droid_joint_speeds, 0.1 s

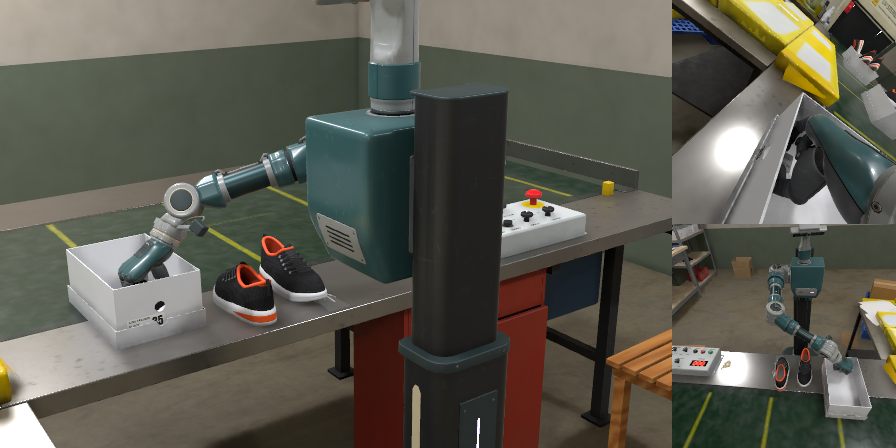R joints 79 -1 -103 62 112 -43 -38, 517 233 41, -6 0 -100, -1 100 0, 12, tips 17 26 109, 19 61 110, 6 45 63, -10 43 56, -22 42 51. Torso joints 657. Camera -922 753 696, 79 -53 -31, -56 -83 -1

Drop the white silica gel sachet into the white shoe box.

[-0.18, -0.08, 0.03, -0.21, -0.04, 0.01, -0.15, 0.99, 0.000, 0.000, 0.000, 0.000, 0.000, 0.000, 0.000, 0.000, 0.000, 0.000, 0.000, 0.000, 0.000, 0.000, 0.000, 0.001]
